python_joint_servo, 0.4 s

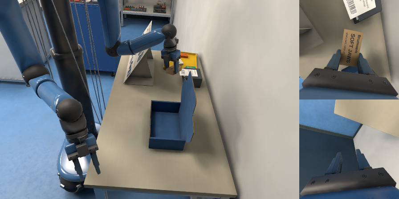R joints -11 18 86 -8 -70 14, 664 -126 1032, 57 -2 -82, 3 100 0, 44. L joints 48 -6 127 -2 -110 -117, 297 471 1054, 10 16 -98, 92 37 15, 50. Torso joints 840. Base. Camera 1038 -158 1677, -62 41 -67, 51 86 6
right.servo_j([-0.201, 0.318, 1.508, -0.140, -1.230, 0.239])
right.gripper.move(0.044)
left.servo_j([0.843, -0.099, 2.217, -0.038, -1.927, -2.042])
left.gripper.move(0.050)
torso.move(0.840)
base.move(0.000, 0.000, 0.000)

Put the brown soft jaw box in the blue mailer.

right.servo_j([-0.200, 0.317, 1.508, -0.139, -1.230, 0.238])
left.servo_j([0.469, -0.043, 2.048, -0.077, -1.945, -1.830])
left.gripper.move(0.040)
